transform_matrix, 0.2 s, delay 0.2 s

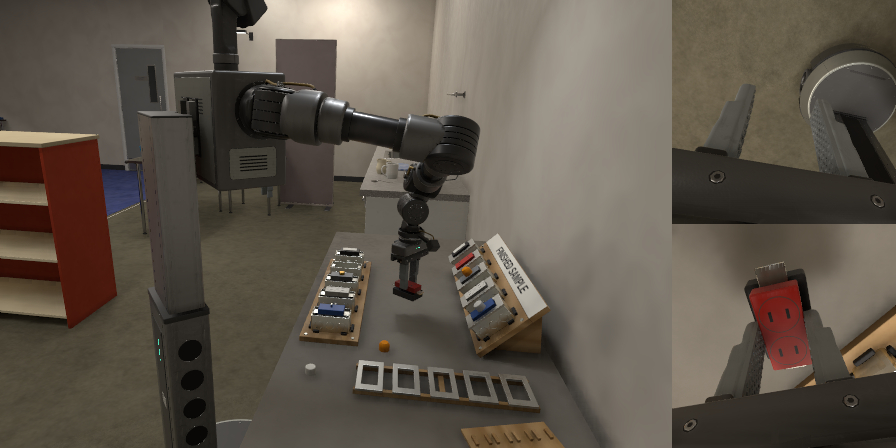R 424 -329 113, 1 -1 -100, -97 -24 -1, 32. L 357 467 205, 0 0 -100, 2 -100 0, 45. Base. Camera -358 -1184 619, 51 81 -29, 85 -53 2
right matrix: 0.235 -0.972 0.014 0.424 -0.972 -0.236 -0.008 -0.329 0.011 -0.012 -1.000 0.113; gripper: 0.032
left matrix: 1.000 0.016 -0.002 0.357 0.016 -1.000 0.001 0.467 -0.002 -0.001 -1.000 0.205; gripper: 0.045
base: 0.000 0.000 0.000

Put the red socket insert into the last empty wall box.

right matrix: 0.431 -0.902 0.021 0.421 -0.902 -0.432 -0.014 -0.230 0.021 -0.013 -1.000 0.129; gripper: 0.021
left matrix: 1.000 0.016 -0.001 0.357 0.016 -1.000 -0.001 0.467 -0.001 0.001 -1.000 0.205
base: 0.000 0.000 0.001
